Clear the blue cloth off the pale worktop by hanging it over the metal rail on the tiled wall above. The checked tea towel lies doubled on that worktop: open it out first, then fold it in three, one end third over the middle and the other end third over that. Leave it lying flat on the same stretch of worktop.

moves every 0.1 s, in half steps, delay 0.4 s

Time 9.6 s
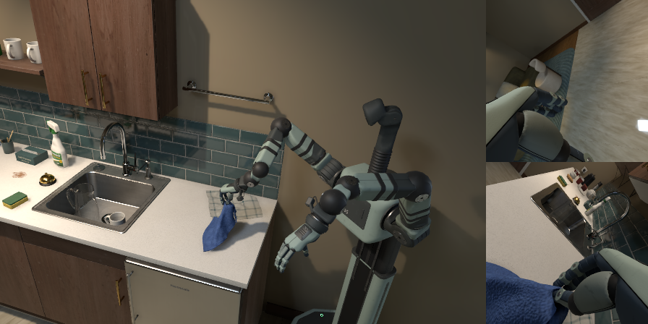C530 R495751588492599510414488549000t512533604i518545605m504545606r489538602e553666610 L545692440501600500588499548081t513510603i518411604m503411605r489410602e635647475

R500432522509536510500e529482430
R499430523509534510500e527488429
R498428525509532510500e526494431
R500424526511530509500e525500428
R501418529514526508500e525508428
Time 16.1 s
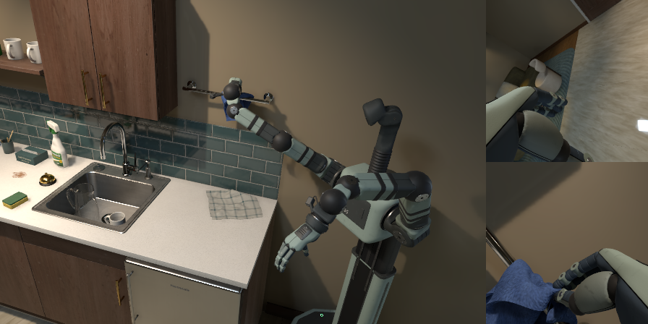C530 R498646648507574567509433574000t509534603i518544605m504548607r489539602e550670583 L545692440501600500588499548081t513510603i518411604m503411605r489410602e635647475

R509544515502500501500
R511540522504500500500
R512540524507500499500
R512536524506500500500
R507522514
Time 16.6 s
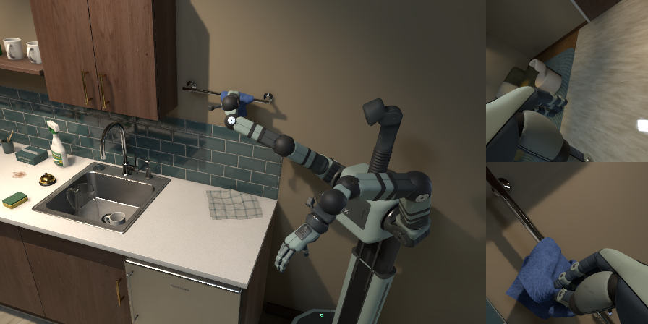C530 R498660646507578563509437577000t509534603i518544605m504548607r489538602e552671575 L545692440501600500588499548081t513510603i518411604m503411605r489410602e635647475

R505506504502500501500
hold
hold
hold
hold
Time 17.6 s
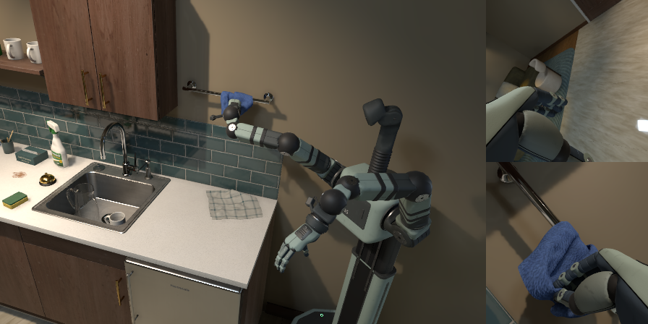C530 R499670651507574567509433574000t509534603i518544605m504548607r489538602e555668573 L545692440501600500588499548081t513510603i518411604m503411605r489410602e635647475

hold
Rt508534480i498479489m500484492r500501500
Rt506520490i499490495m500493495r499508501
Rt503496499i499508499m499508498r498520502
Rt503482501i499516500m498514499r500521500
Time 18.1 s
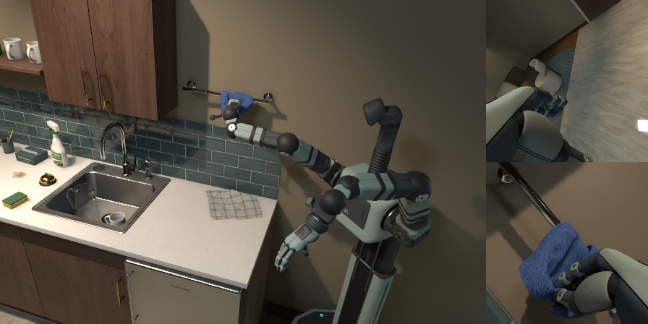C530 R499670651507574567509433574000t509534603i518544605m504548607r489538602e555668573 L545692440501600500588499548081t513510603i518411604m503411605r489410602e635647475

Rt503479501i499519500m499514498r501514499
Rt502481501i499515500m499511499r502508498
Rt501492500i500506500m500504499r501504499
Rt500499500m500501500
Ri500498500r500502500
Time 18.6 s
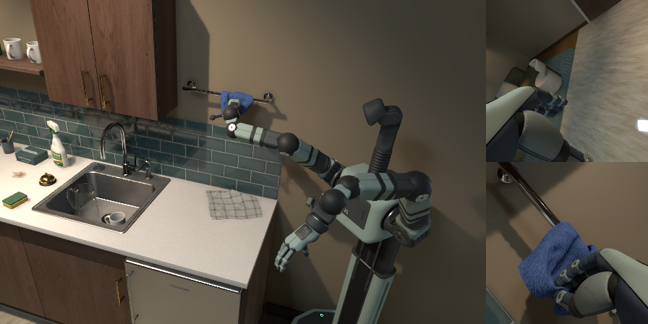C530 R499670651507574567509433574008t511531603i518551605m504554606r488554604e555668573 L545692440501600500588499548081t513510603i518411604m503411605r489410602e635647475

R504496502
Ri500499500
R504496500
hold
R504496500
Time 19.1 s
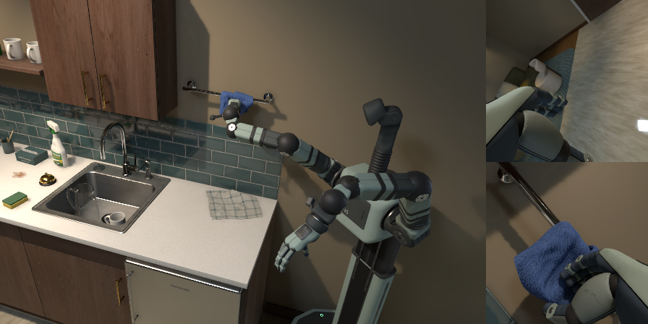C530 R499670651507574567509433574036t513515604i517563605m503563605r489563602e555668573 L545692440501600500588499548081t513510603i518411604m503411605r489410602e635647475

hold
R504496500
hold
R506496502
R502496494496500498500
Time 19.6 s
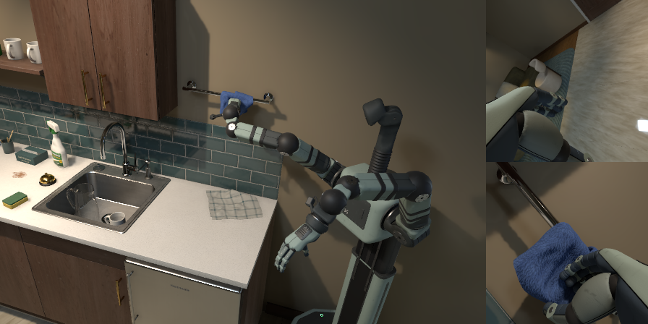C530 R499669651507574567509433574034t513516604i517563605m503563605r489563602e555668574 L545692440501600500588499548081t513510603i518411604m503411605r489410602e635647475

R496496468487500501500
R488500443480500503500
R490508433476500501500
R498520435476498501500
R513540441473492502500
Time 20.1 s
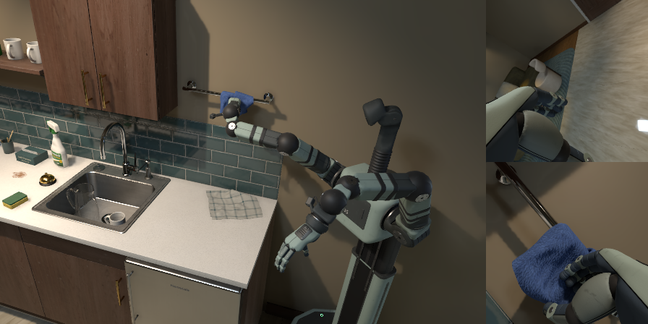C530 R499668651507575566509434574034t513516604i517562605m503563605r489563602e554668574 L545692440501600500588499548081t513510603i518411604m503411605r489410602e635647475

R526558446469488502500
R536568448469488502500
R537572450471486501500
R534572453473482498500
R532568459476480497500
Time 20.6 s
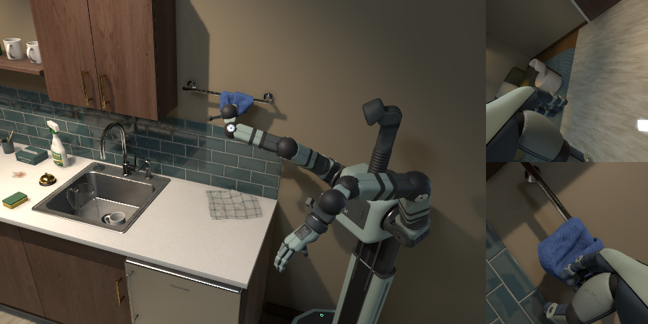C530 R496674634504588548507452587034t513516604i517562605m503563605r489563602e555670570 L544692440501600500588499548081t513510603i518411604m503411605r489410602e635647475

R529564466477476497500
R528560473477472497500
R531556476480472496500
R531556476480472496500
R531556476480472496500
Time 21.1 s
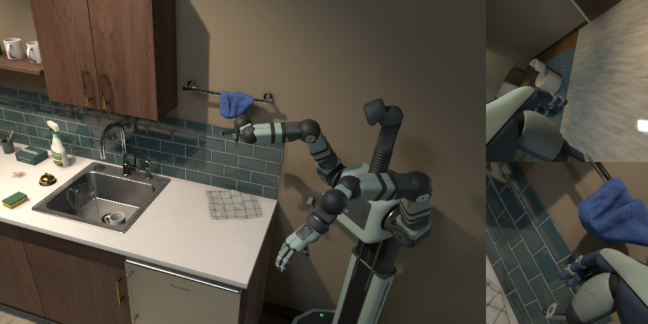C530 R505694620500597524493476597034t513516604i517562605m503563605r489563602e574650573 L545692440501600500588499548081t513510603i518411604m503411605r489410602e635647475

R526548478483474495500
R515526489
R505506498496496498500
hold
hold
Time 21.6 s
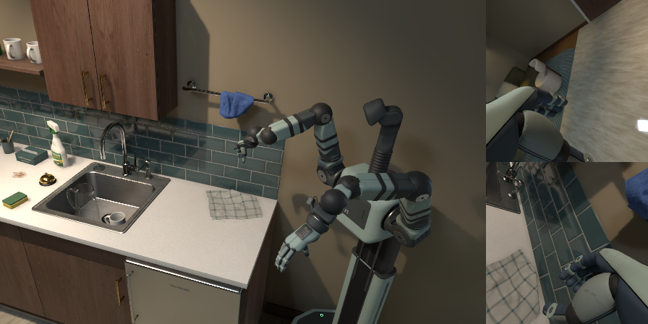C530 R513710612499600504466496594034t513516604i517562605m503563605r489563602e587641591 L545692440501600500588499548081t513510603i518411604m503411605r489410602e635647475

hold
hold
hold
hold
hold
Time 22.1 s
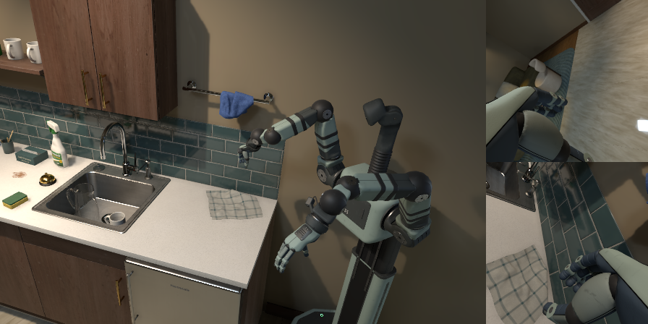C530 R514714610501600500460501592034t513516604i517562605m503563605r489563602e588640595 L544692440501600500588499548081t513510603i518411604m503411605r489410602e635647475

hold
R502504501 L503504499
R502514501e493516501 L504514500e496516498
R502526501e495532502 L504526502e496532500
R504536502e496542498 L502536501e496542500
R502546501e494544498 L502546501e497544497
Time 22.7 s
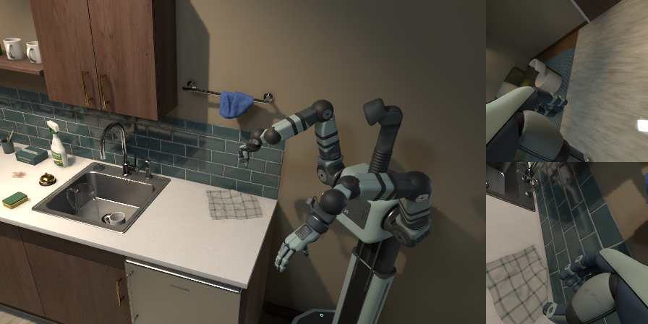C530 R514714610501600500460501592034t513516604i517562605m503563605r489563602e588640595 L545692440501600500588499548081t513510603i518411604m503411605r489410602e635647475

R502550501e492544499 L504550502e498544495
R504544502e494542500 L504544500e496542498
R504538502e496540498 L504538500e496542500
R504536502e497540497 L504536502e496542500
R504538502e497542497 L502538501e494542498
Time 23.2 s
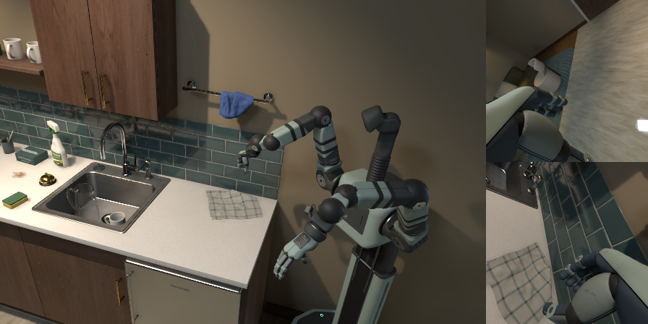C530 R514722610501600500460501592034t513516604i517562605m503563605r489563602e587648596 L545701440501600500588499548081t513510603i518411604m503411605r489410602e635655474

R502538501e497542497 L502540501e494542500
R502538501e497542497 L502538501e496542500
R503538499e496542498 L504538502e496542498
R503538499e496542498 L504538502e496542498
R502536501e497542497 L504536502e496542500
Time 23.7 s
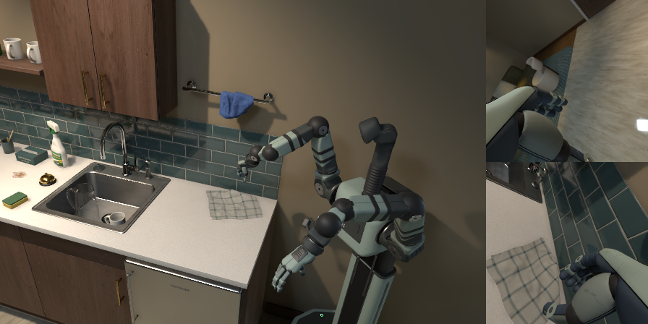C530 R514734610501600500460501592034t513516604i517562605m503563605r489563602e587659596 L545713440501600500588499548081t513510603i518411604m503411605r489410602e635666474

R502538501e497542497 L502538501e496542500
R504534502e499540497 L502534501e495542502
R504524502e502538496 L503524499e494540504
R502510501e500522496 L504510500e495524502
L504502502
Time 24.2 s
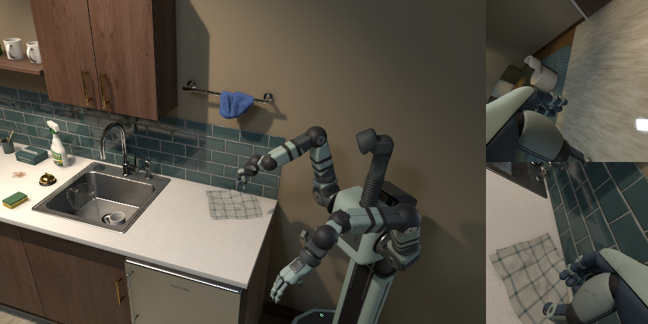C530 R514745610501600500460501592034t513516604i517562605m503563605r489563602e587671596 L545724440501600500588499548081t513510603i518411604m503411605r489410602e635678474

hold
hold
hold
hold
Lm500502500
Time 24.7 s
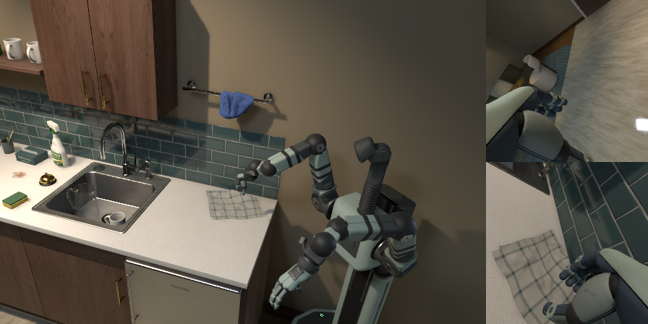C530 R514751610500600500460501592034t513516604i517562605m503563605r489563602e588678596 L545729440501600500588499548081t513510603i518411604m503411605r489410602e635685475

Li498500500m500517498r500511501
Li496500500m500540486r500539494
Li496500500m501548466r501552474
Li497500500m502535461r502543458
Lm502515470r502521460
hold
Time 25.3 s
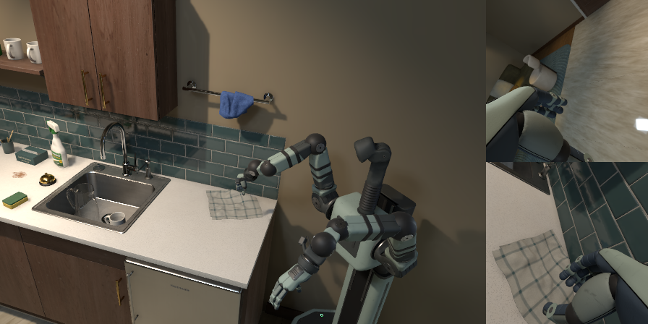C530 R514751610501600500460501592034t513516604i517562605m503563605r489563602e588678596 L545730440501600500588499548081t513510603i517411604m503420605r489416603e635685475

hold
R500516504502484501500e513496477 Lr500500497
R499530508502470501500e526494457
R501534509499466502500e521496465
R501534507499464502500e510498485
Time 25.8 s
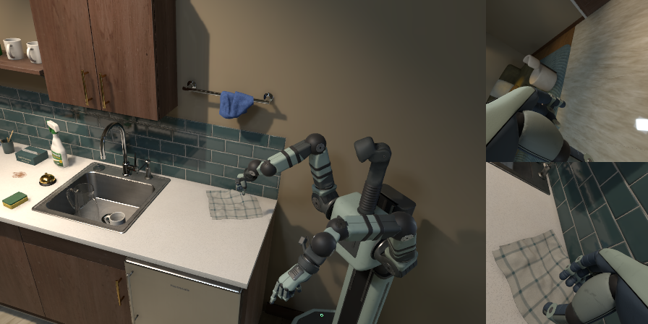C530 R514751610501600500460501592034t513516604i517562605m503563605r489563602e588678596 L545730440501600500588499548061t513511603i513411604m505463563r492467558e635685475

R501536509500464500500e501500498
R500536511500464500500e495502507
R498536510499464502500e491502516
R499534508499464502500e488502523
R501534509500466500500e482502527
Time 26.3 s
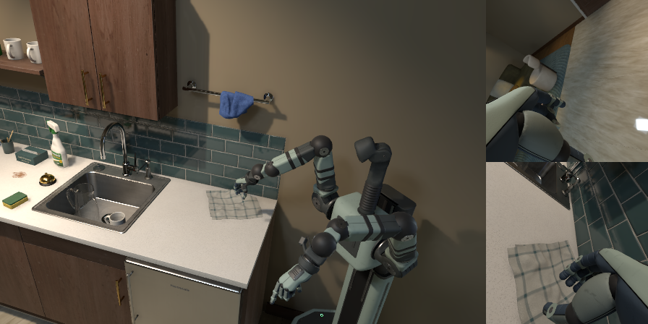C530 R514758612500600500439500579034t513516604i517562605m503563605r489563602e592676589 L545730440501600500588499548061t513511603i513411604m506463562r492467556e635685475

R500534511500466500500e479504524
R498536510500464500500e475508518
R499536508500464500500e474510517
R499534508499466502500e471510518
R500534511499466502500e468512521
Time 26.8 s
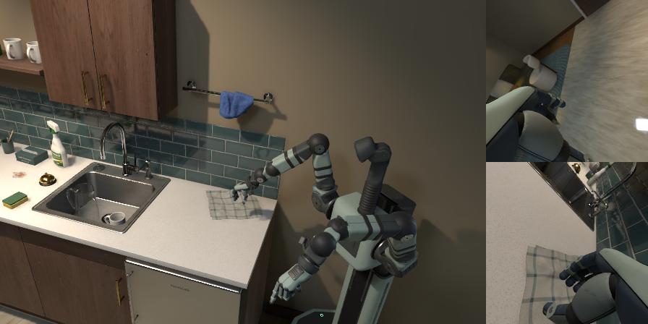C530 R513769614500600500416500554034t513516604i517562605m503563605r489563602e590677594 L545730440501600500588499548061t513511603i513411604m506463562r492467556e635685475

R500536511500464500500e464516524
R499536508500464500500e462520525
R499534508500464500500e461522527
R501530509499466502500e462522525
R501518507499480502500
